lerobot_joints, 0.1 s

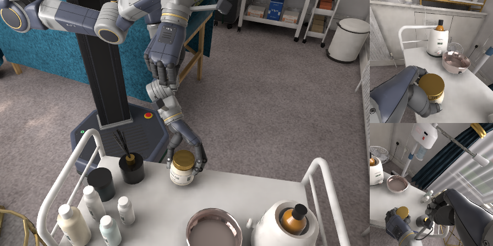R joints -53 92 28 33 -71 -108 62, 557 110 906, 0 0 -100, 74 -67 0, 0, tips 16 58 118, 23 49 124, 5 39 118, -10 42 56, -22 41 51. L joints 1 23 -21 91 -18 -69 88, 613 118 652, 50 -41 -76, -60 -80 3, 60, tips 15 -9 124, 21 -83 125, 4 -86 125, -12 -83 122, -28 -79 109. Torso joints 331. Camera 1054 -61 1287, -67 28 -69, 37 93 1
{"right_j1.pos": -53.1, "right_j2.pos": 92.4, "right_j3.pos": 27.6, "right_j4.pos": 32.7, "right_j5.pos": -70.7, "right_j6.pos": -107.7, "right_j7.pos": 61.8, "right_grip.pos": 0, "right_thumb_x.pos": 15.5, "right_thumb_y.pos": 58.3, "right_thumb_z.pos": 117.9, "right_index_x.pos": 23.4, "right_index_y.pos": 49.4, "right_index_z.pos": 123.5, "right_middle_x.pos": 5.0, "right_middle_y.pos": 39.2, "right_middle_z.pos": 118.2, "right_ring_x.pos": -9.8, "right_ring_y.pos": 42.3, "right_ring_z.pos": 56.3, "right_little_x.pos": -21.6, "right_little_y.pos": 41.4, "right_little_z.pos": 51.0, "left_j1.pos": 1.4, "left_j2.pos": 23.5, "left_j3.pos": -21.3, "left_j4.pos": 91.5, "left_j5.pos": -18.3, "left_j6.pos": -69.3, "left_j7.pos": 88.4, "left_grip.pos": 63, "left_thumb_x.pos": 15.5, "left_thumb_y.pos": -9.0, "left_thumb_z.pos": 124.2, "left_index_x.pos": 21.3, "left_index_y.pos": -82.6, "left_index_z.pos": 125.1, "left_middle_x.pos": 3.6, "left_middle_y.pos": -85.7, "left_middle_z.pos": 125.3, "left_ring_x.pos": -12.5, "left_ring_y.pos": -83.0, "left_ring_z.pos": 121.6, "left_little_x.pos": -27.5, "left_little_y.pos": -79.2, "left_little_z.pos": 109.1, "t1.pos": 330.7}

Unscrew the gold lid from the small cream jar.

{"right_j1.pos": -53.1, "right_j2.pos": 92.4, "right_j3.pos": 27.6, "right_j4.pos": 32.7, "right_j5.pos": -70.7, "right_j6.pos": -107.7, "right_j7.pos": 61.8, "right_grip.pos": 0, "right_thumb_x.pos": 23.4, "right_thumb_y.pos": 90.7, "right_thumb_z.pos": 90.2, "right_index_x.pos": 17.4, "right_index_y.pos": 27.5, "right_index_z.pos": 110.6, "right_middle_x.pos": 3.1, "right_middle_y.pos": 26.9, "right_middle_z.pos": 109.1, "right_ring_x.pos": -9.9, "right_ring_y.pos": 42.1, "right_ring_z.pos": 56.4, "right_little_x.pos": -21.4, "right_little_y.pos": 41.9, "right_little_z.pos": 50.5, "left_j1.pos": 1.3, "left_j2.pos": 23.6, "left_j3.pos": -21.3, "left_j4.pos": 91.5, "left_j5.pos": -18.3, "left_j6.pos": -69.5, "left_j7.pos": 88.4, "left_grip.pos": 47, "left_thumb_x.pos": 19.1, "left_thumb_y.pos": -66.0, "left_thumb_z.pos": 104.2, "left_index_x.pos": 20.2, "left_index_y.pos": -52.9, "left_index_z.pos": 119.0, "left_middle_x.pos": 5.3, "left_middle_y.pos": -64.6, "left_middle_z.pos": 120.3, "left_ring_x.pos": -12.1, "left_ring_y.pos": -74.6, "left_ring_z.pos": 120.6, "left_little_x.pos": -27.5, "left_little_y.pos": -78.8, "left_little_z.pos": 109.1, "t1.pos": 330.8}
